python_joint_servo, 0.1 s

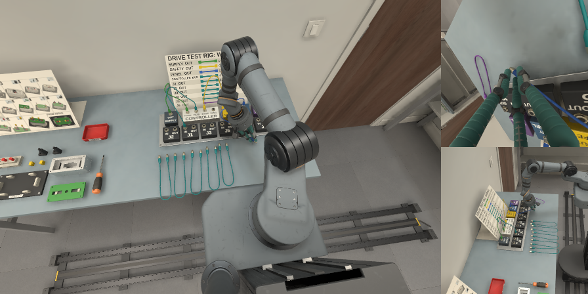R joints 17 -35 70 105 -54 37 36, 483 -74 45, -17 -44 -88, -30 88 -38, 17. Torso joints 892. Base. Head -8 62. Camera 5 160 907, 46 -7 -88, -14 -99 0
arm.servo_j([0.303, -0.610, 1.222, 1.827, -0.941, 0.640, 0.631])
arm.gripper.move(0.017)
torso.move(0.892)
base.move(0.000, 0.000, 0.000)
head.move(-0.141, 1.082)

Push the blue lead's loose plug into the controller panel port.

arm.servo_j([0.348, -0.666, 1.060, 1.978, -0.882, 0.484, 0.685])
arm.gripper.move(0.000)
head.move(-0.143, 1.082)
